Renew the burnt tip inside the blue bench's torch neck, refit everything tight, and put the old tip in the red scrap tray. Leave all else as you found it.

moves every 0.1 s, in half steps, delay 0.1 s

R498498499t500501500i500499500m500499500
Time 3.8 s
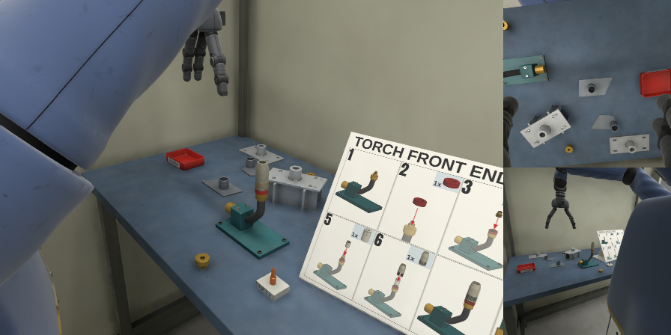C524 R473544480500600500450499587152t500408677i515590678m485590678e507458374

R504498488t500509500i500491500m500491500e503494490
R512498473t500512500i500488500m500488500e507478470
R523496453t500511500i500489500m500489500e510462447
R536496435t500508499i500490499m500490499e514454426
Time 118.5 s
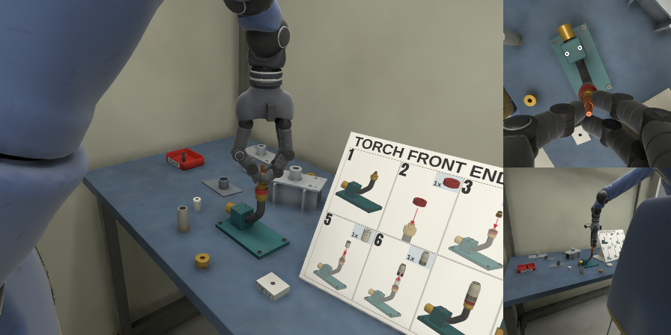C524 R507579425500600500599500512000t500488676i515514678m485504675e516434329

R494496503500592500500
R493498505499592497500e523520503
R492498507499592497500e520518504
R494496506501586498500e523518503
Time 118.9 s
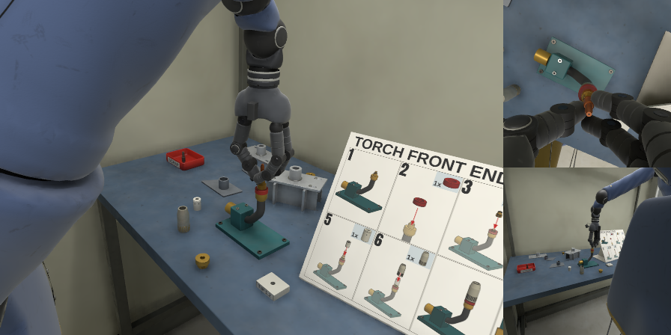C524 R506579426500600499585500447000t500489676i515514678m485504675e525441328

R498496504501554498500e518514500
hold
R499498502500504500500
hold
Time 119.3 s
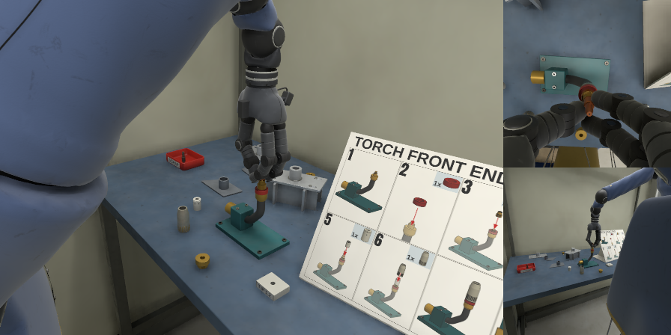C524 R505579426500600500564500423000t500489676i515514678m485504675e528443328

R500496500500504500500t500511495i500489496m500497499
R499496502500528500500t500522489i500481492m500489495
R498498504499552497500t500532480i500473486m500481489
R498496504499564497500i500472486e513512505
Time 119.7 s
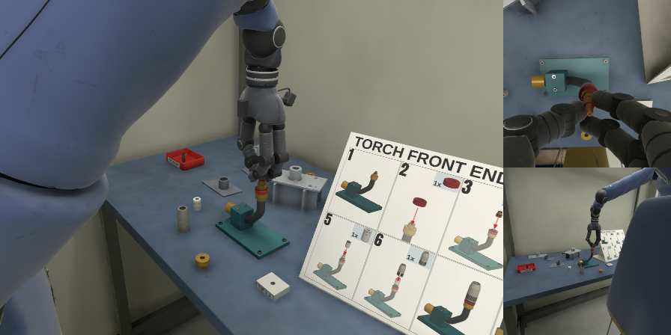C524 R505579427500600500553500415000t500490676i515513678m485501674e529444328

R498496504501566498500t500532480i500471486m500484491
R498496504500566500500
R499496502500566500500e514516503
R501496503500566500500
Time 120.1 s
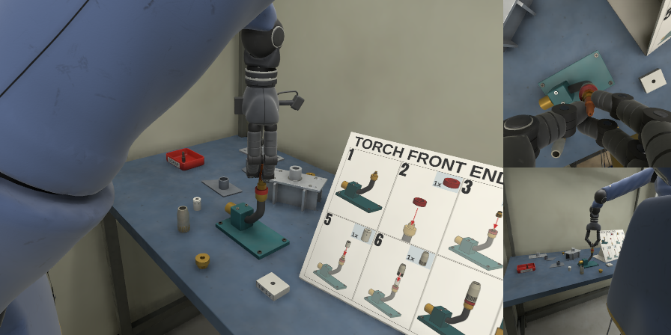C524 R505580428500600500507500400000t500491675i515513678m485499673e532447329

R499496502499566497500
R501496503499566497500
R501496503501566498500e515516501
R501496503500566500500
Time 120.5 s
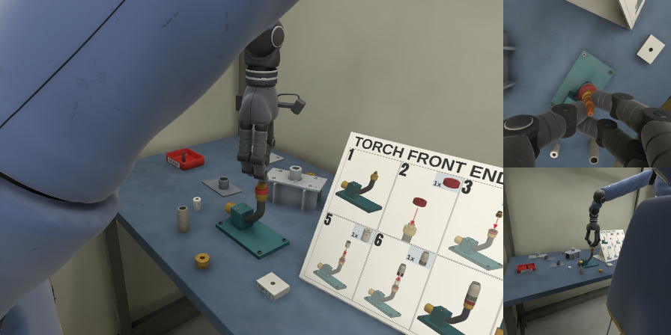C524 R505580429500600499459500409000t500491675i515514678m485499673e535450330

R499496502500566500500
R502496501501566498500e515516501
R500496500501566498500
R500496500500566500500
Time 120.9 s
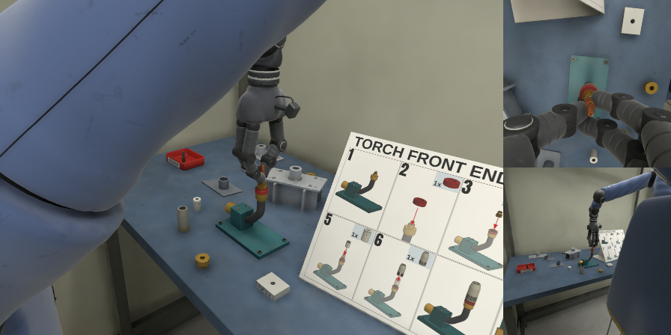C524 R506580429500600500421500439000t500491675i515514678m485499673e538454330

R500496500500566500500e513518500
R500496500499566497500
R500496500499566497500
R500496500500566500500
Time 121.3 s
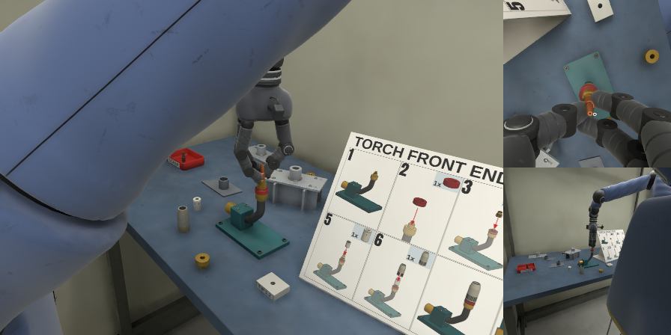C524 R507580430500600500401500483000t500491675i515513678m485499673e541457331

R501494498500566500500e515516497
R502494496501566498500
R500494496499566497500t500530482i500470485
R501494494498566499500e513516498
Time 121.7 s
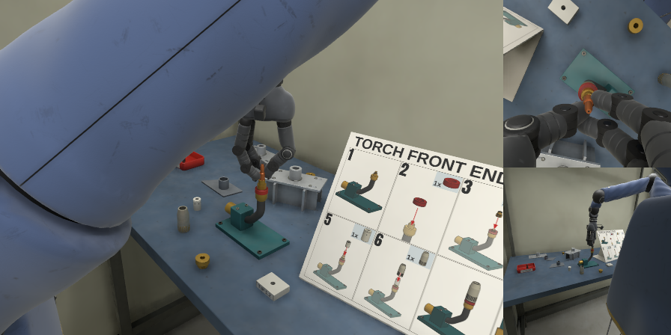C524 R508580430500600500405500531000t500492675i515513678m485499673e544460331

R499496493500566500500
R498494490501566498500t500530481i500472486m500484491
R498494490498566499500e510512498
R496494491498566499500e509510500
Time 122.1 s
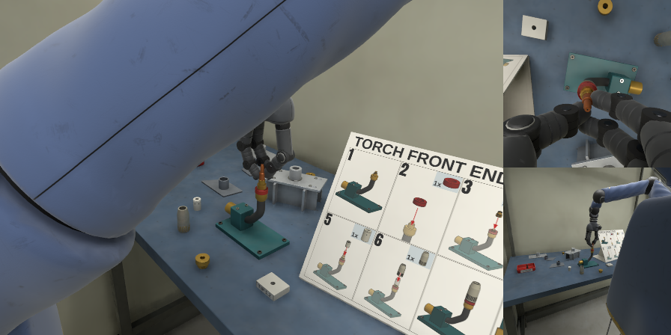C524 R509580429500600500431500572000t500493675i515512678m485500674e547464330

R494494490498566499500e512514499
R492494489498564499500e508510497
R490494488498564499500e489484494
R489494490500566500500e488482493
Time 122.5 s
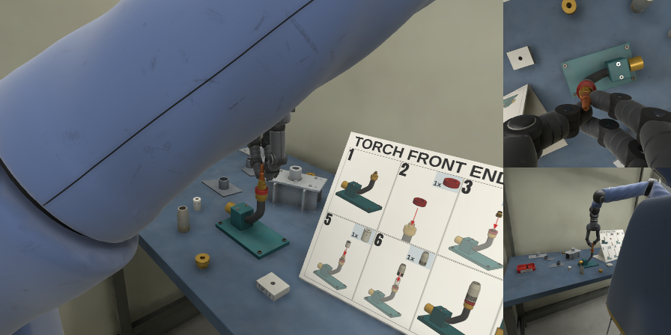C524 R510580428500600500479500598000t500495674i515511677m485501674e547464329

R488494489500560500500m500482490e500498496
R487494491500538500500t500527482i500474487m500481490
hold
hold
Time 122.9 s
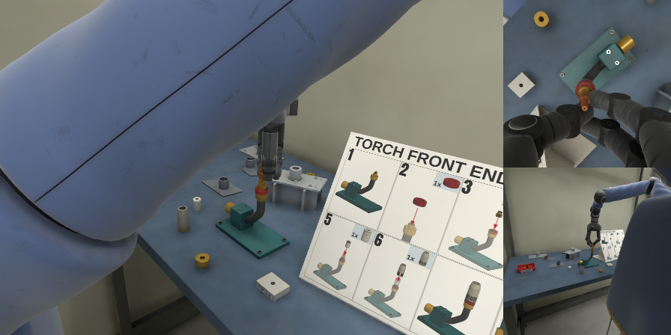C524 R511580428500600501509499600000t500496674i515510677m485502674e548464328

hold
R485494494497516501500
R485494494497534501500
R485494494500540500500
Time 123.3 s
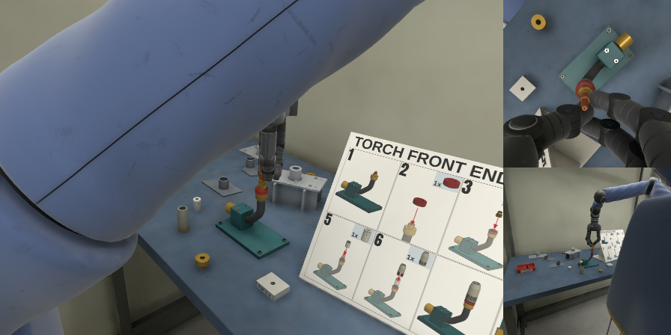C524 R511580427500600500517500598000t500496674i515510677m485502674e548464328

R483494493500536500500i500474487
R484494496500524500500
R483494498
R483494498497500501500e496496503
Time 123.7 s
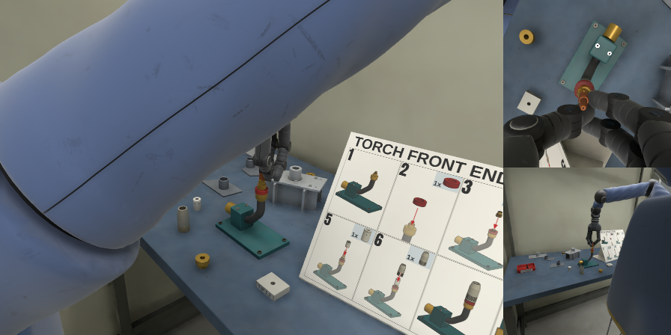C524 R511580427501600501539499592000t500497674i515509677m485503674e550467328

Rt500526482
hold
R496498500500500500500
hold
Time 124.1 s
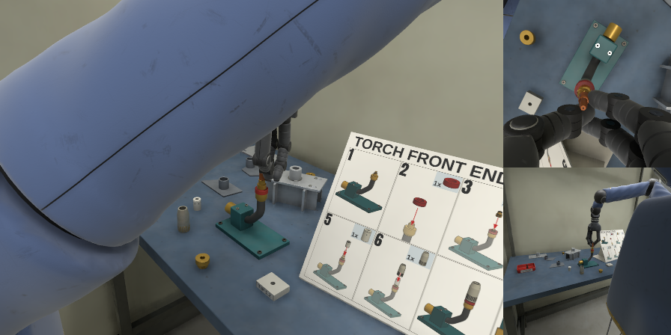C524 R511580427500600500540500592000t500497674i515509677m485503674e549466328

Rm500479490
hold
R497498501500500500500
Rm500479489
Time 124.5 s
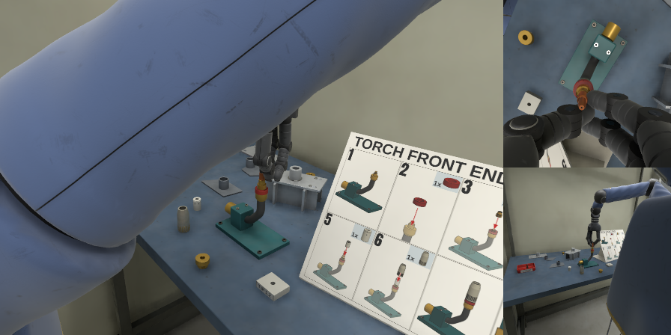C524 R511580427501600500540500591000t500497674i515507677m485503675e549466328

R496498498
hold
R497498501500500500500
hold
hold
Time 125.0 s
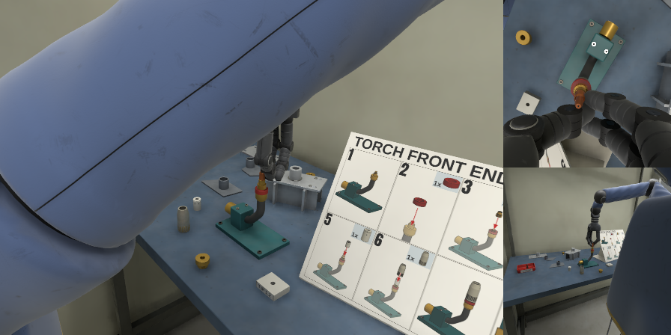C524 R512580428501600501542499591000t500497674i515505676m485503675e550467328

Rt500527482
hold
Rt500524484i500481489m500481491
Rt500510493i500492495m500493497
Rt500492501i500507501m500509502
Rt500484503i500513502m500515503
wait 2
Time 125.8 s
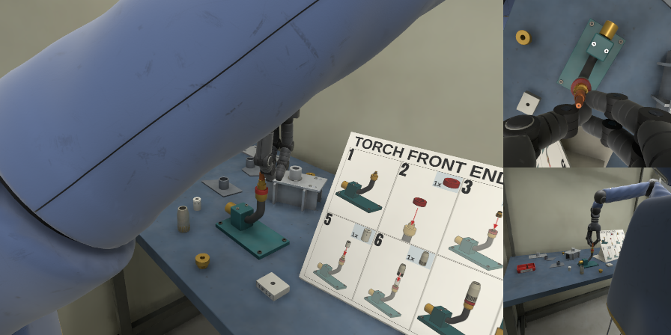C524 R512580427500600501541499591000t500491674i515510677m485508676e550467328

Rm500504501
hold
R494498499497482501500e490486502
R488496501497452501500e478472504
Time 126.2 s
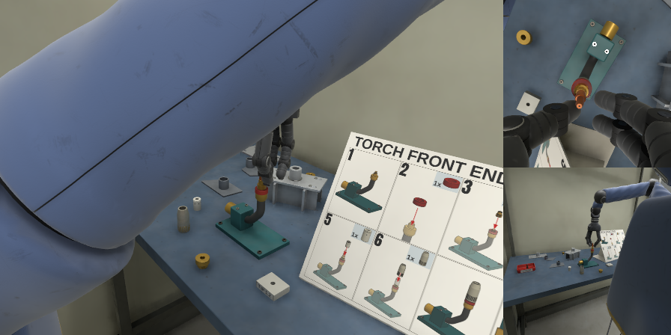C524 R512580427500600501541499591014t500481677i515518678m485517678e550467328

R483492502500434500500e478474502
R484494501500424500500e486482501
R492496503500414500500e487484502
R494498506499404502500
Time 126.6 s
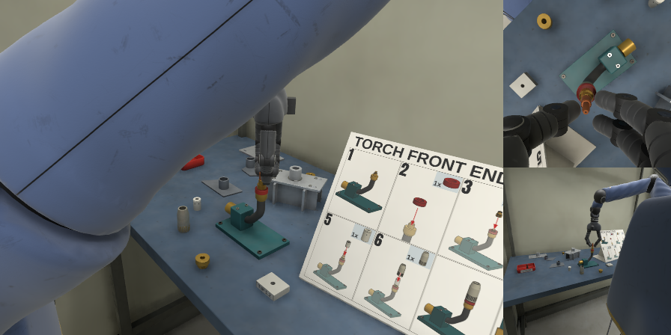C524 R509579427500600500490500599014t500481677i515518678m485518678e544460329

R496498507499402502500e484482505
R494498506500402500500e480478503
R493496505500400500500e480478503
R491498504500402500500e482480504
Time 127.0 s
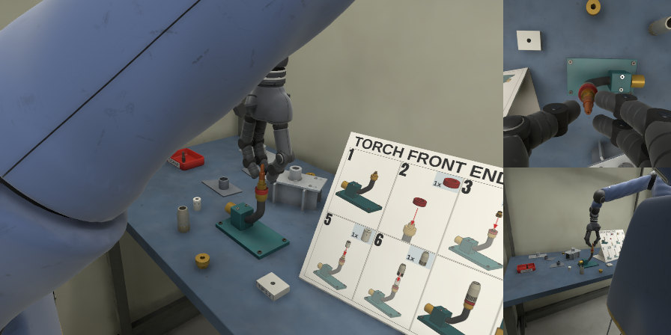C524 R509579429500600500432500574014t500481677i515518678m485518678e541456329

R491498504500404500500e480480503
R492498503499402502500e480482503
R492498503499402502500
R491496500500402500500e479478500
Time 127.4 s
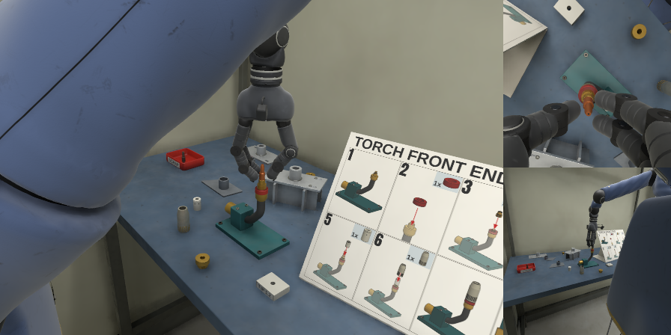C524 R508579429500600499400500509014t500481677i515518678m485518678e536451330

R490498497500402500500e478476500
R490496497500402500500e476478499
R492498498499410502500t500505500i500495500m500496500e480482499
R494498499499432502500e485486499
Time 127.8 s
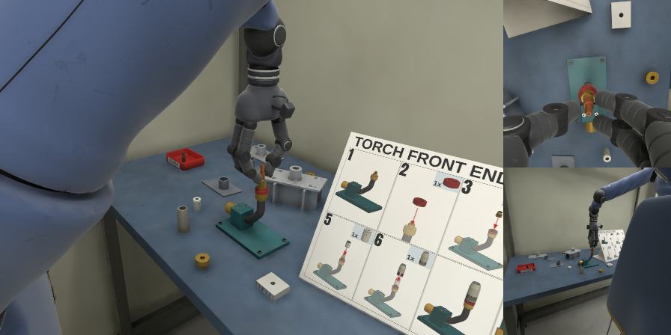C524 R506579429501600499420500440014t500481677i515518678m485518678e530446331

R496498498500458500500t500505500i500495500m500495500
R497498501502480501500t500505500i500494500m500495500
Rt500501500i500499500m500495500
R497498501i500500499m500495500
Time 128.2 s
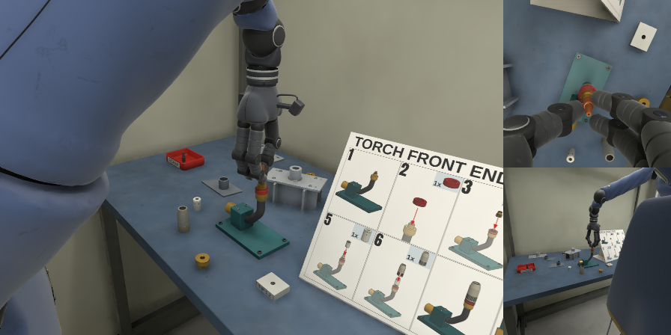C524 R506579429500600499446500416005t500486677i515514679m485513678e528444330

Rt500502499i500497499m500498500
Rt500506498i500494498m500499499
Rt500510496i500490497m500496498
R497498501500520500500t500519491i500483493m500489494
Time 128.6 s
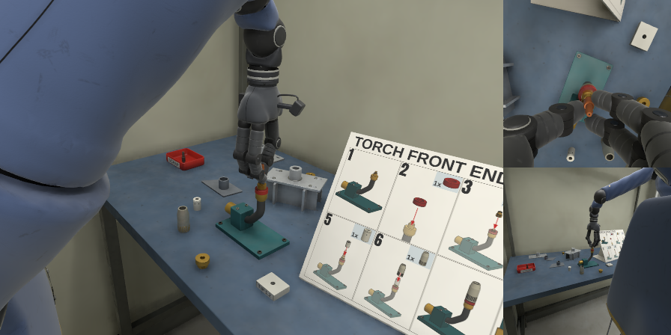C524 R506579429500600500446500416002t500487677i515514679m485509677e528444330

R498498504499546497500t500529484i500474488m500481490
R500498504499562497500t500533480i500470485m500480489e515514506
R499496502500566500500
R499496502500566500500i500469485e519516499
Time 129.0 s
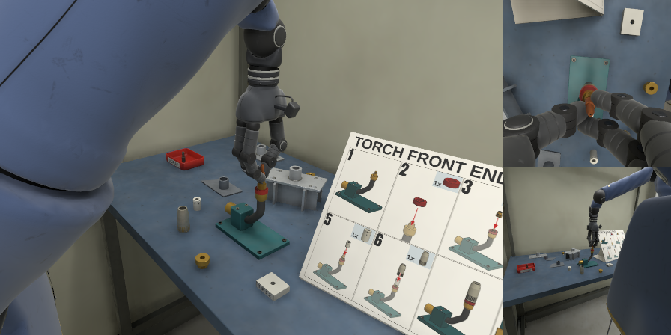C524 R506580429500600499421500439000t500491676i515513679m485499673e530446331

R499496502500566500500i500469484
R496496503501554498500
R497496501501536498500
R497498501500490500500
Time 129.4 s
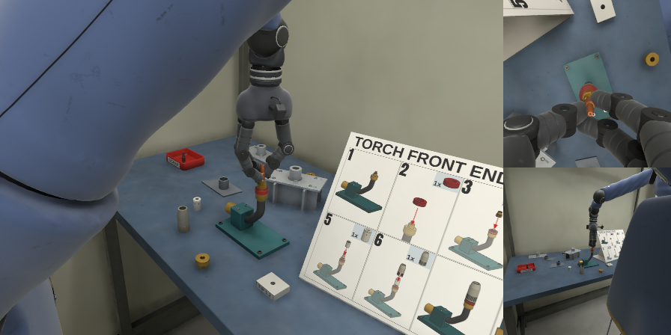C524 R507579429500600500403500476000t500491675i515513679m485499673e534449330

hold
hold
hold
hold
R496498498501518498500t500527484i500471486m500488494
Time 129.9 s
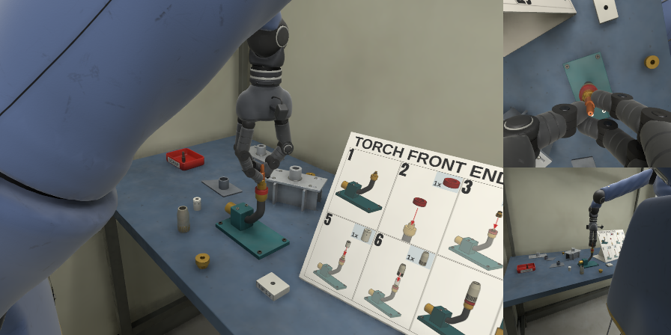C524 R507580429500600499405499469000t500491675i515514679m485499673e534450331

R496498498501536498500t500530481i500468483m500486492e508506497
R498498499501542498500i500469484
R498498499501540498500
R496498498500526500500
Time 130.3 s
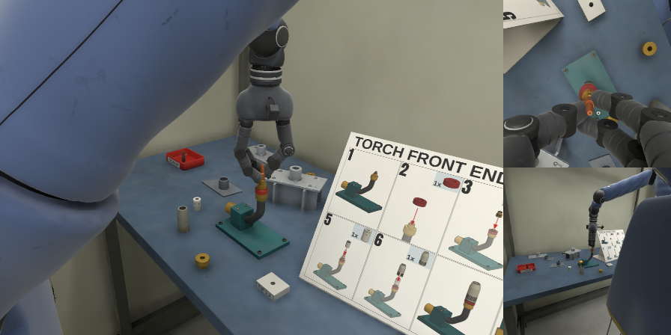C524 R507580429500600500400500492000t500491675i515513679m485499673e535450330

hold
hold
R496498500500500500500
hold
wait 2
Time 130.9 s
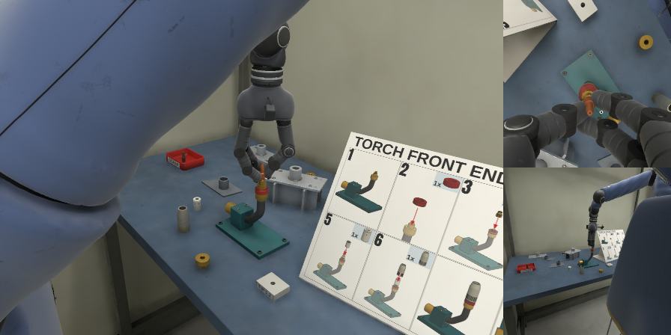C524 R508580429499600500400499499000t500491675i515513679m485499673e536452330

Rt500526485i500473486m500488493
Rt500511495i500488496m500495498
Rt500499500i500501500m500501500
Rt500498500i500502500m500502500
Rt500498500i500503500m500503500
Rt500497499i500503499m500504500
Rt500490500i500509499m500515502
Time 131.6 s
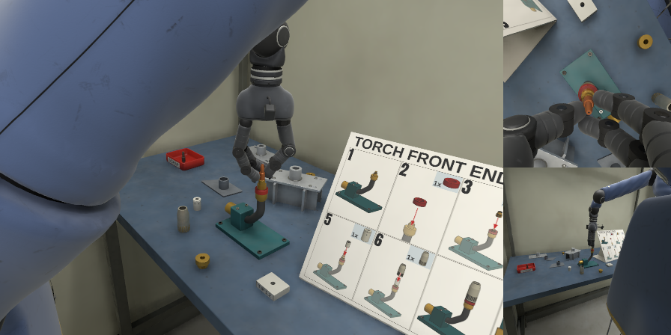C524 R507579430500600500400500499000t500487676i515516679m485501673e536452330

R497498501t500488500i500506499m500516503
Rt500491501i500504500m500515504
Rt500497501m500509503
Rt500497500i500503500m500508502
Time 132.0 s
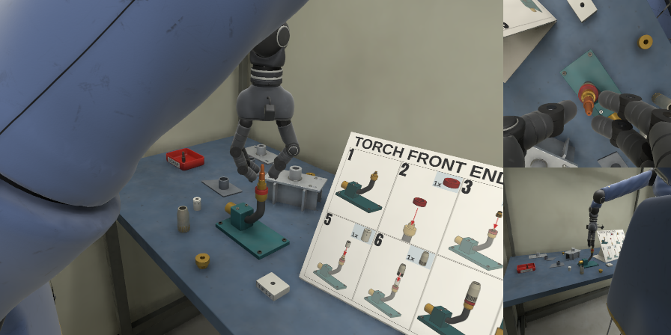C524 R507579429500600500400500499021t500476676i515522678m485518677e536452330

R498484499t500496500i500504500m500508501
R496466498501500498500
R493448501
R488442505
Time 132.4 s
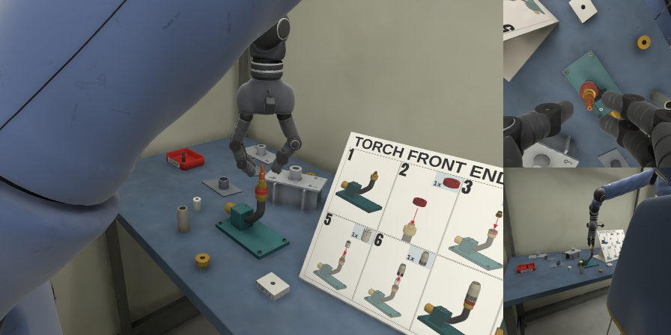C524 R507575429500600500400500499031t500473676i515526678m485526678e535450329

R476454519e476480508
R462474534e476488533
R442490551e475496557
R426496563e472500571
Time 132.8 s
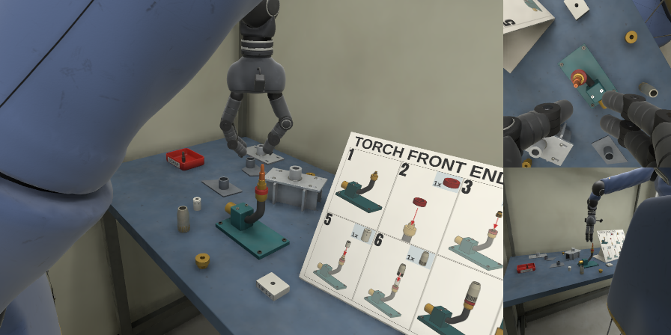C524 R501567434500600500400500499032t500472676i515526678m485527678e530446330

R419500568e468504578
R416500569e465506579
R417512567e467514580
R420526566e470522583
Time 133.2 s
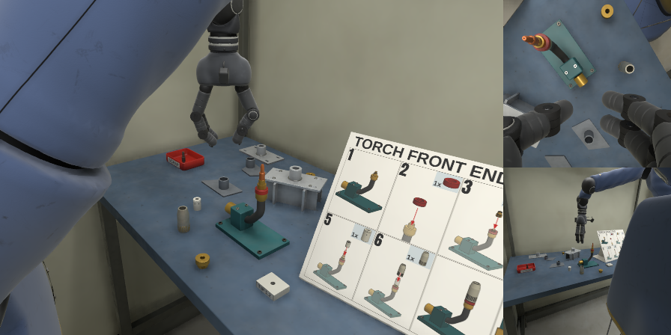C524 R484567448501600500400501499032t500472676i515526678m485527678e522445346

R431550558e481534583
R443572549e492544579
R462590530e506552566
R475598516e516558556
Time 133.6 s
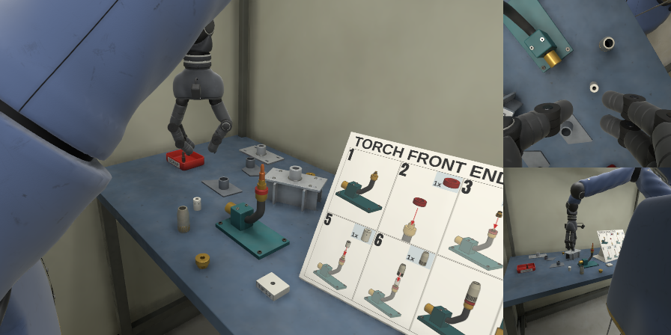C524 R470580460501600499400501499032t500472676i515526678m485527678e516451365

R488596505e522558543
R496590498e524554535
R499572497e520546526
R498552499e515534519
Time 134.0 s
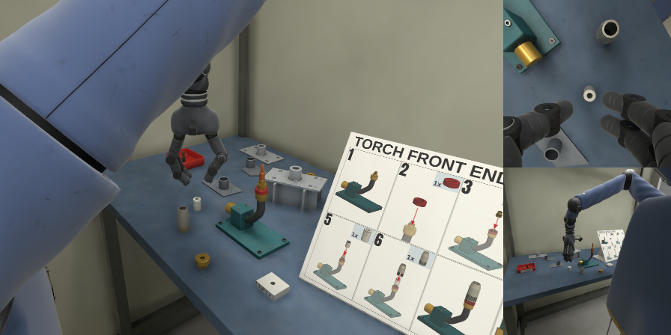C524 R468601461500600499400500499032t500472676i515526678m485527678e518463376

R498528499
hold
hold
hold
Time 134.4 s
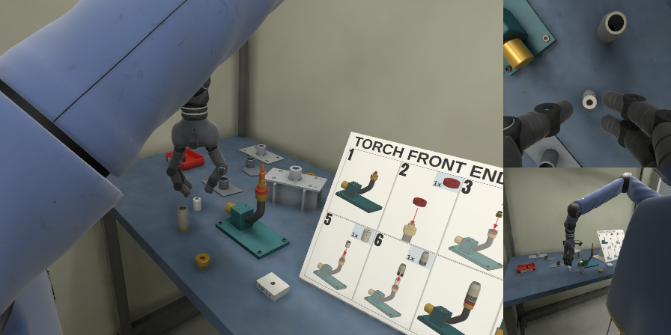C524 R468606461500600500400500499032t500472676i515526678m485527678e520467378

hold
hold
R497512501
R496526500
R496536500
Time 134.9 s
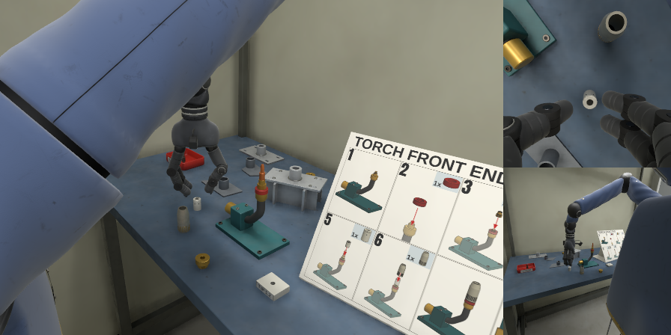C524 R468607461500600500400500499032t500472676i515526678m485527678e520468379

R496538500
R496534500
R497524501e503516511
R498510499e502506505
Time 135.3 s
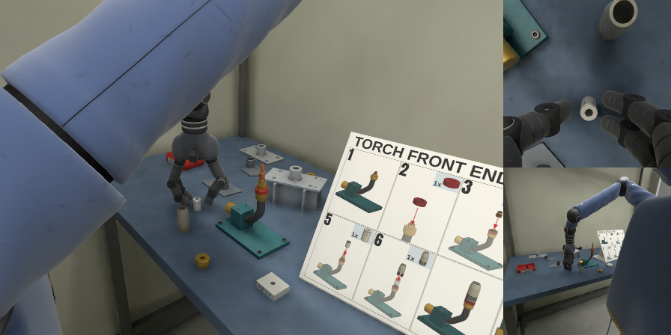C524 R468615461500600500400500499032t500472676i515526678m485527678e521473382

Re502502501
hold
Rt500504500i500495500m500496500
Rt500505500m500495500
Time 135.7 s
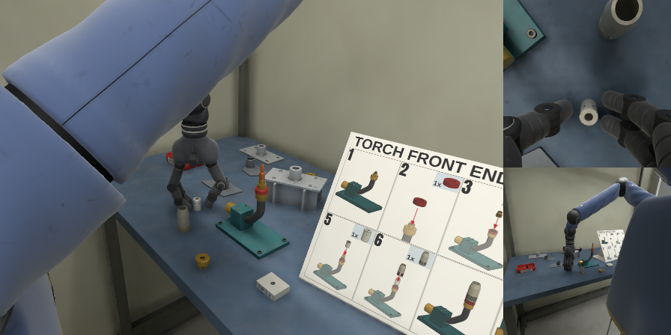C524 R468617461500600500400500499032t500472676i515526678m485527678e521474383

Ri500495500m500495500
Rt500505500i500495500m500495500
Rt500504500i500495500m500495500
Rt500504500i500495500m500495500
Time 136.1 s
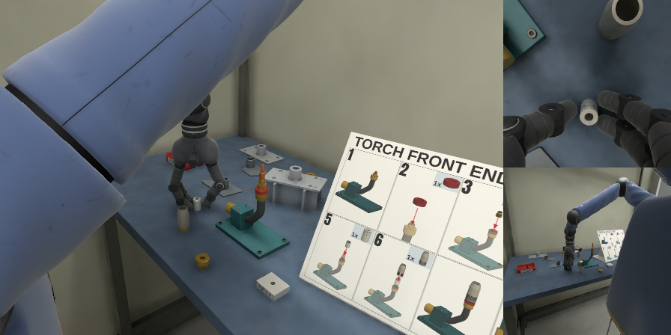C524 R468617461500600500400500499020t500478676i515520678m485521678e521474383

Rt500504500i500495500m500495500
Rt500504500i500495500m500495500
Rt500504500i500495500m500495500
Rt500499500i500494500m500499500
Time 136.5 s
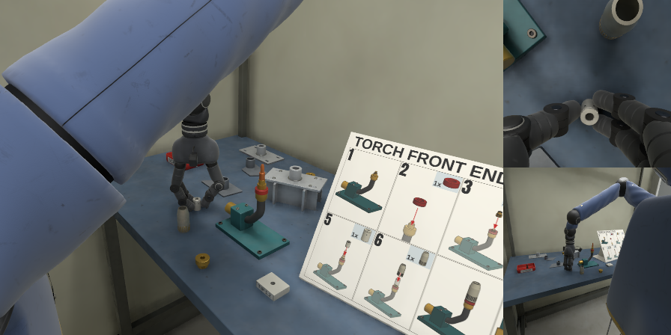C524 R468617461500600500400500499011t500482677i515515678m485516678e521474383

Ri500494500
Rt500504499i500498499m500496499
Rt500508497i500499498m500494498
hold
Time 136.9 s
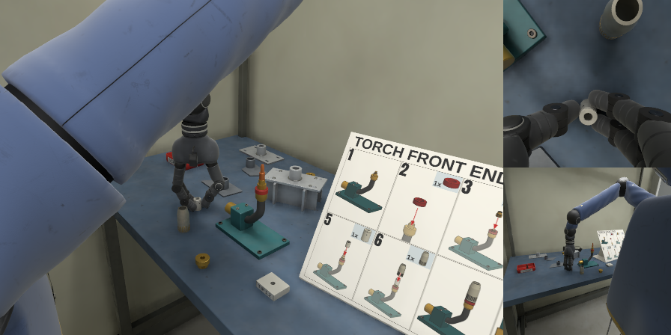C524 R468617461500600500400500499010t500481677i515511679m485515679e521474383

Rt500507498i500497499
R497496501m500494498
R497482501i500496499
R497462501
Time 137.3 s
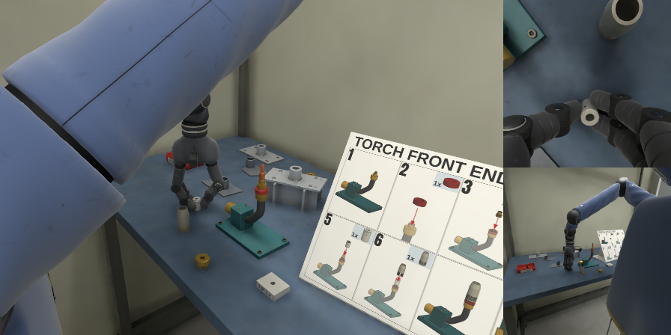C524 R468616461500600500400500499008t500483677i515512678m485515679e521474383

R498438499
R498420499e490456468
R498406499m500493497e484446462
R498396499t500507497i500496498e483444459
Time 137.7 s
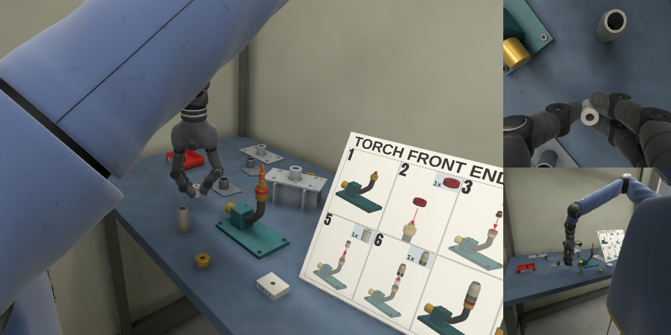C524 R468605461500600500400500499008t500483677i515511678m485515679e520467378

R504396497t500508497i500495498m500492497e487448457
R510398494e487450452
R525404479i500496498e495452441
R535414464e506456433
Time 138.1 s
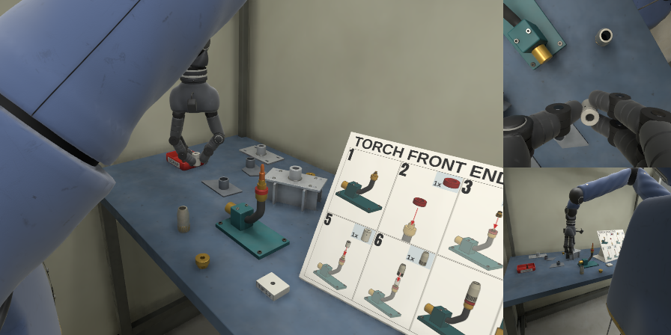C524 R469582461500600501400500499007t500484677i515511678m485515678e516454367

R553432451e520464424
R565452442e529476420
R573474435e535488421
R575486431e538494420
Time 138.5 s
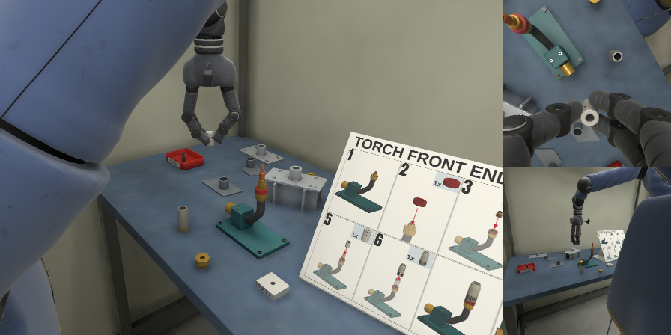C524 R480568451500600501400500499007t500484677i515511677m485515678e520446351

R574496433e537498425
R571498434t500507497i500498499e534500427
R564498439i500497499e528502434
R554498449i500498499e523502444
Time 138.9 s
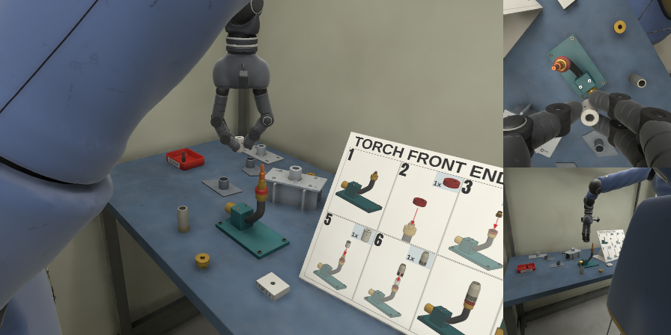C524 R498566436500600501400500499007t500484676i515511677m485515678e529445333

R539502464i500497499e518504462
R524504476e512504477
R510504489
hold
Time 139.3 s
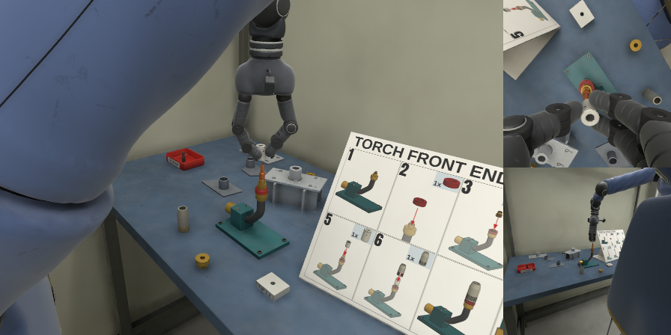C524 R507567427500600501400500499007t500484676i515511678m485515678e533446324

hold
hold
R498504499503502504500
R499510497504502505500
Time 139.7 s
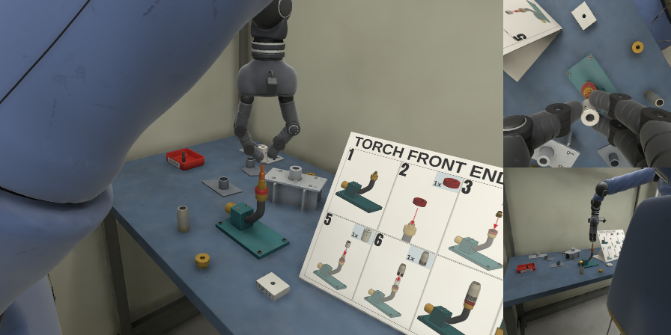C524 R508567427500600500400500499007t500484676i515511678m485515679e533446324

R499518497504500505500
R496522500
R495524502
R496522503
